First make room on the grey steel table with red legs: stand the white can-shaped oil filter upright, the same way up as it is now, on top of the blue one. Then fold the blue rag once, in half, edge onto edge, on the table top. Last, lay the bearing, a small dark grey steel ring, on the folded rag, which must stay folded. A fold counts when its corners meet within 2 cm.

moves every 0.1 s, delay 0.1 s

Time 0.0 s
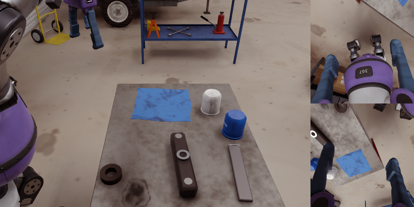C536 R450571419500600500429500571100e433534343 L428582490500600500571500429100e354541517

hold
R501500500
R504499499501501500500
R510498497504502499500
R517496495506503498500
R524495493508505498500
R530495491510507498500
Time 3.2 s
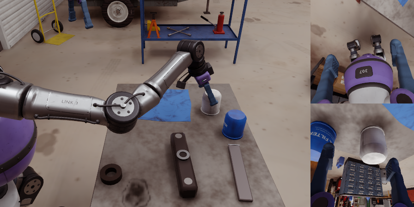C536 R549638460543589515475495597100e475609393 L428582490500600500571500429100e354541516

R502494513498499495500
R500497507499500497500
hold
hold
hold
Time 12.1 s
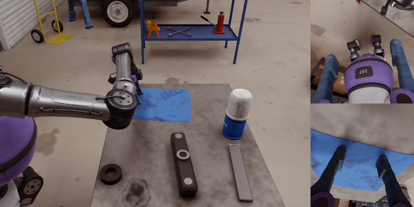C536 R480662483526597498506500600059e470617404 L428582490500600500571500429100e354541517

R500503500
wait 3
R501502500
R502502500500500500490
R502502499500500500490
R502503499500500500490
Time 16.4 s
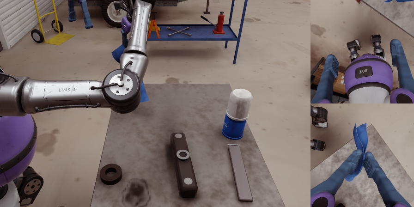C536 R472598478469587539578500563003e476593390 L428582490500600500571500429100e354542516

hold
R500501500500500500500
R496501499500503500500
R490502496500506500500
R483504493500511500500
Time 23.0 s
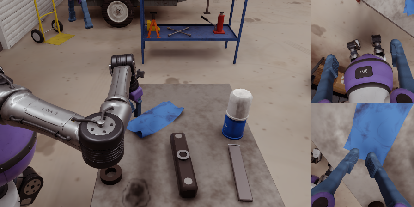C536 R478650441511598515573502431014e469600352 L428582490500600500571500429100e354541517

hold
hold
R500507500
R500514500500499501500
R500519500
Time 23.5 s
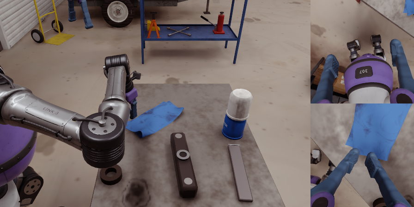C536 R475651440513598512570500429014e469601353 L428582490500600500571500429100e354541517

R500521500
R500521500
R500517500
R500512500
R501508500500500500500
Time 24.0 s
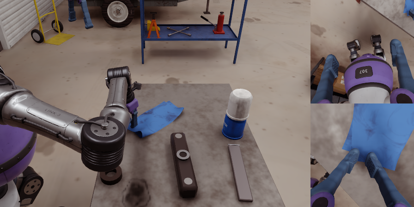C536 R475662440512599512571500429014e469603353 L428582490500600500571500429100e354541517

hold
R500501500
hold
hold
R500501500
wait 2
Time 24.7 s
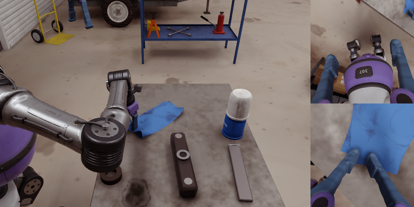C536 R475664440512599512571500429014e469604353 L428582490500600500571500429100e354541517

R499501501
R499501503
R498501505
R498501506
R498501507
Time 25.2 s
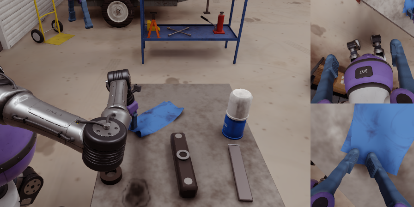C536 R474665442512599512571500429014e469605355 L428582490500600500571500429100e354541517

R498502507
R498502507
R498502506
R499502506
R499502504
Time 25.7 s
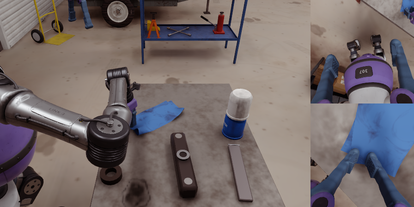C536 R474665445512599512571500429014e470606358 L428582490500600500571500429100e354541517

R499502502
hold
hold
R499492501
R498484501500501501503
R498487502499507502500
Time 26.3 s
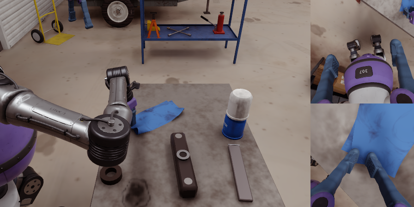C536 R473663446512599512571500429014e471606359 L428582490500600500571500429100e354541517

R497494502499513503504
R496498502499516503500
R495499502499517503500
R495499503498518503500
R495499503498518504504
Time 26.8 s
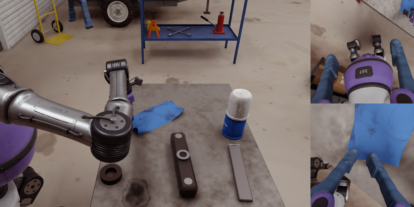C536 R471659447509599508550502413018e472607364 L428582490500600500571500429100e354541517

R494499504499518504500
R494500503499517503500
R494500503498517503500
R495500504498518504504
R495500504499517503500
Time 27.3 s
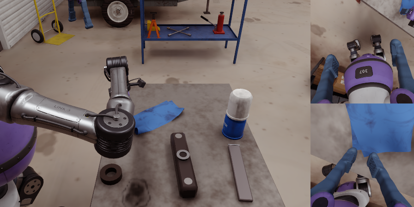C536 R468659449504600503521502402022e473608367 L428582490500600500571500429100e354541517

R495500503499515503500
R496499502499511502500
R498499501500507501500
R499500501500503501500
hold
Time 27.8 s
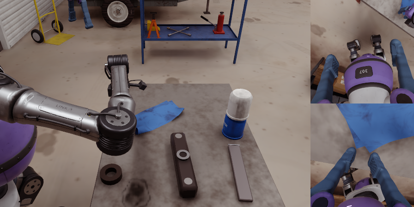C536 R466659450500600501496501400026e473609370 L428582490500600500571500429100e354541517

R500500500500500500500
hold
R500501500500500500497
R500505499
R499509499500500500496
R499510499
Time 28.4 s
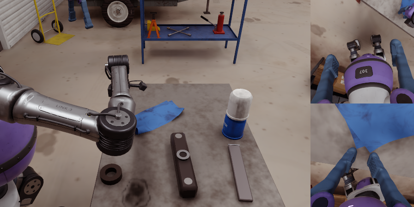C536 R466660450500600500495500400023e473609370 L428582490500600500571500429100e354541517

R500510499500500499500
R501508499
R500506500
hold
hold
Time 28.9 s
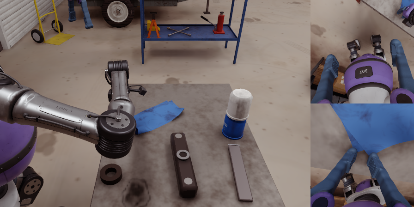C536 R466665450500600500495501400022e473611370 L428582490500600500571500429100e354541517

hold
R500501500
hold
hold
R500502500
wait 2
R500502500500500500496
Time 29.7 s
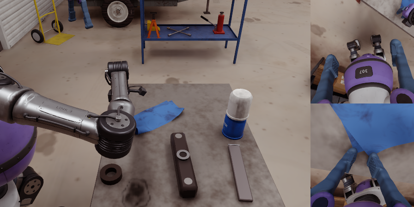C536 R466665450501600500495500400022e473611370 L428582490500600500571500429100e354541517

R500502501
R500502502500500501490
R500501502500500501496
R500501503500500500497
hold
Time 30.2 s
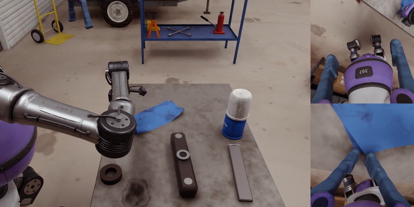C536 R466665450500600500495500400012e473611371 L428582490500600500571500429100e354541517

R500502502
R501502502
R501501502500500500497
hold
R500501501500500500507
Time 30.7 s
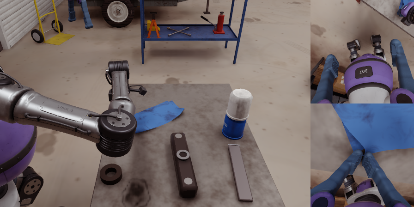C536 R466665452500600500495500400001e473612372 L428582490500600500571500429100e354541517

hold
hold
R500502500
hold
hold
hold
hold
hold
hold
hold
hold
hold
R500501499
hold
R500502500
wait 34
R500493500 L505508496499501498496
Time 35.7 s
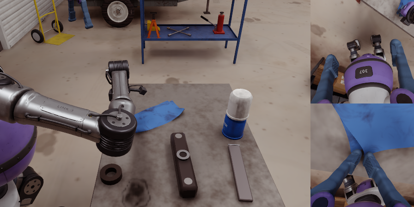C536 R466665452501600500495500400005e473612372 L428582490500600500571500429100e354541517

R501484501 L511518492497501496486
R508478506501496500500 L517528488495502493500
R515479511501492501500 L522536484493503491481
R517488513501491501500 L520533485494503492500
R510497508500495500500 L510517493
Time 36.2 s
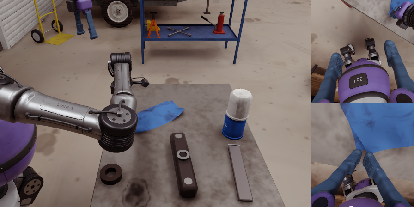C536 R469657454500600501501501400005e474609374 L435594484509599493568488428074e357547520

L502503498499500498500
hold
hold
R507500505500497500500 L505507497499501498497
R514500510501493500500 L509515493497501496489
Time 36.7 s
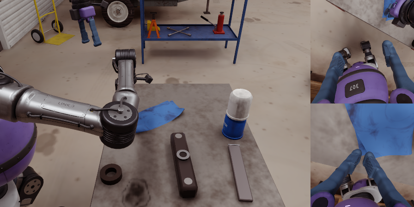C536 R472656456500600501506501400005e474609376 L438598482513599490567484427075e357549521

R522501517501488501500 L515525489495502494500
R529501522501485501500 L520533486494503492489
R533501525502483500500 L523538483493503491500
R535500526502482500500 L524539482493503490491
R536500526502481500500 L524540481493503490500
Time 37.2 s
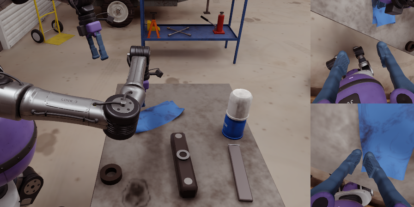C536 R487657467498600503532504405005e475609389 L448615475526594479560467427051e363562524

R535500526502482500500 L525540482493503489492e512529501
R533500525502483500500 L525540482492503489500e511530500
R530500523502484499500 L524540482492504489491
R524500517502488499500 L525540482493503489500
R516500512501492499500 L525540482493503490493
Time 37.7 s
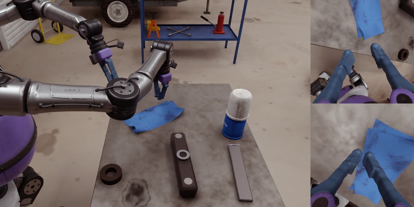C536 R505657480495600505560507420005e473606406 L461637465541584464547447430029e370580523

R508500506 L522537483493503490500
L520533485494503491500
L516524489495502493500
R500500500500500500500 L510516493497501495500
R500500500 L505508498
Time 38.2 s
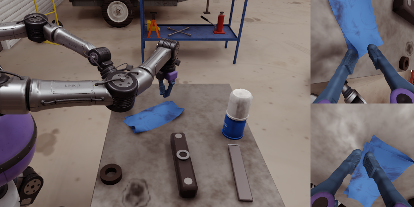C536 R508657483496600505564507423005e472605409 L471653457550573453535433434022e374597519

R500500500 L501503499500500499497
hold
hold
hold
hold
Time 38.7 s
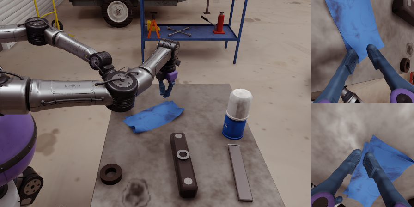C536 R508657483496600505564507423005e472605409 L472655456552571452533432435019e374599518

R502505503500502500500 L501505496
R503510506501504500500 L502511493
R503513508501506500500 L502512493499500500500
R504512508500506500500 L501509496
R503510505500504500500 L500507498
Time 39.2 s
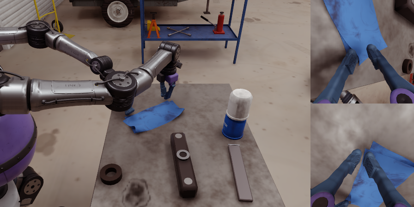C536 R509661485496600506558507419005e471607412 L473659454551571452533432435019e375601516

R501508503500502500500 L500506500
R501506501
R500505501 L500501500
R499503500
hold
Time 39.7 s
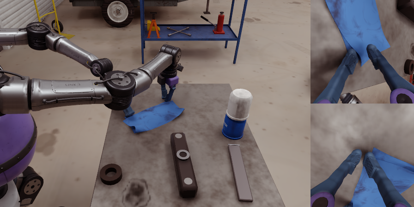C536 R510665486496600506556507418005e470608415 L473661454552571452533431435019e375603515

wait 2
L500501499
L500502499
L500503500
L500503501
L500504501
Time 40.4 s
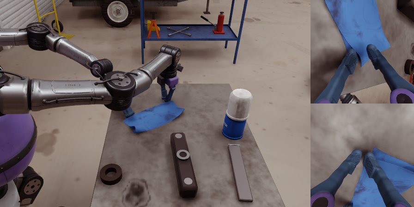C536 R509665486496600506556507418005e470608415 L473662453552571452533431435019e375603515

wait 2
R501501500 L500504500
R501502500
R500503501
R500504500
R501504500
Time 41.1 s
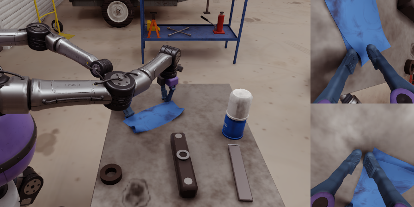C536 R509665486496600506556507418005e470608415 L473662453552570452533431435019e375604515

R502505501
R503504502
R504504502
R505504502
R505504503
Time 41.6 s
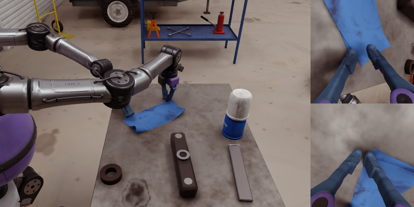C536 R511665487496600506556507418005e469608418 L473662453552570452533431435019e375604515

R505505504
R506504504
R506504503
R506504503
R505504502
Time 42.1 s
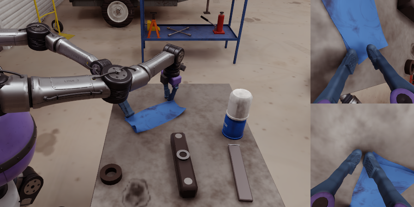C536 R513665489496600506556507418005e466606423 L473662453552570452533431435019e375604515

hold
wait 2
R502504500
R503504501
R504504502
R504504502
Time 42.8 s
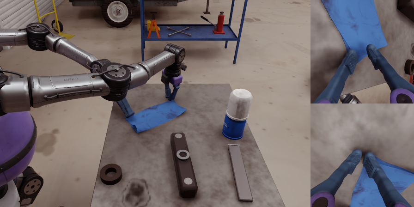C536 R514665489496600506556507418005e466606425 L473662453552570452533431435019e375604515

R504504502
R505504502
R504504502
hold
hold
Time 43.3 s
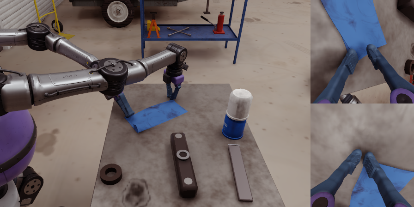C536 R516665491496600506556507418005e463604430 L473662453552570452533431435019e375604515

hold
R500495499 L499495501
R499485497 L497486503
R496477492 L493477506501500501500
R492475486500500500510 L486473510502500502500
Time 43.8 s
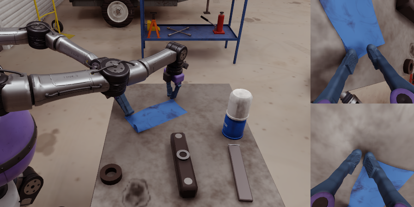C536 R516662490496600506556507418005e465604427 L472659454552571452533432435019e374601516

R487483475500499500500 L478475517504501504500
R482492464500498500519 L471477522506502506500
R480498455499498500500 L467477524507502507500
R478499452499498500509 L464476526507502507500
R477499452499498500500 L463476527507502507500e478468520
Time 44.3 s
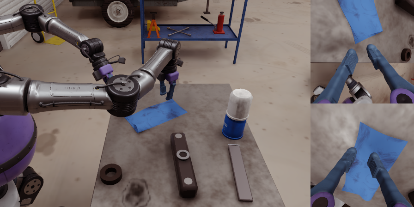C536 R508654475498600505558506419024e474605400 L460645464545578458537440429019e367586528

R478499452499497501510 L464476527507502508500e477469517
R478500452499497501500 L466477524507502507500
R478500452499498501509 L469479522506502506500
R478499452499498500500 L476484517505502506500
R478499452499498500509 L485490512
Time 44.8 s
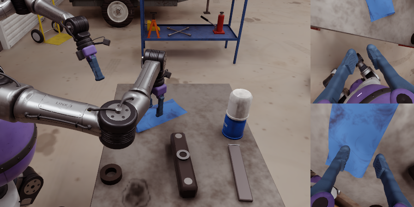C536 R494654446499600504562504422053e472604364 L440631478534588468541455420019e353569538

R478500452499498501500 L493496506501501502500
R478500452498497501509
R478499452 L500500500
R478499452499498500509
R478499452499497500500
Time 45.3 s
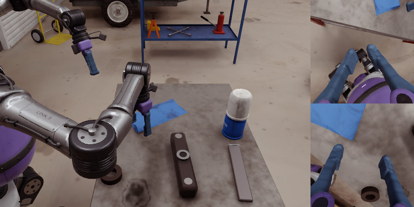C536 R483653422499600503565502424071e464599343 L437630481531590469541458419019e352569539

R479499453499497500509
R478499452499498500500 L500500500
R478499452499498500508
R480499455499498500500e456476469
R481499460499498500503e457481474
